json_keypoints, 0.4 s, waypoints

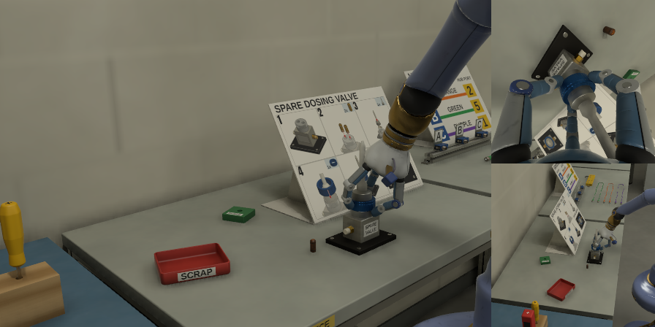R 373 -256 84, 42 -8 -91, 89 -17 42, 47, tips 0 -25 144, 31 17 146, -31 15 146. Camera 57 733 443, 50 -83 -25, -86 -51 -4
{"arm": {"points": [323.2, -245.9, 193.1, 343.4, -249.8, 70.3, 402.9, -261.4, 98.7], "thumb": [0.0, -25.0, 144.2], "index": [30.8, 16.6, 145.5], "middle": [-30.8, 15.4, 145.7]}}

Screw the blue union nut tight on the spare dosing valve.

{"arm": {"points": [336.1, -215.4, 193.1, 355.4, -232.9, 73.2, 390.9, -264.1, 94.7], "thumb": [0.0, -7.6, 135.6], "index": [-2.0, 0.7, 129.5], "middle": [3.1, 1.4, 129.7]}}
